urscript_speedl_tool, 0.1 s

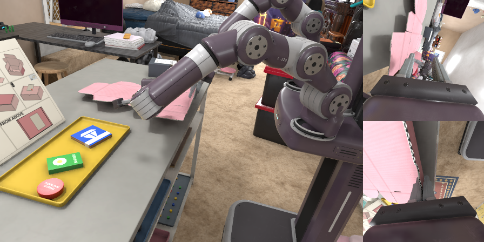R 86 416 1003, -28 95 -14, 96 26 -14, 7. L -59 326 786, -2 26 96, -8 -96 26, 46. Base. Camera 1283, 5 47 88, 100 -10 0

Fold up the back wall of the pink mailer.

speedl(in_tool([0.046, 0.025, -0.020, -0.10, -0.13, -0.46]), a=5) # right
rq_move(254) # right
speedl(in_tool([0.000, 0.000, 0.000, 0.00, 0.00, 0.00]), a=5) # left
rq_move(131) # left
set_base([0.000, 0.000, 0.00])
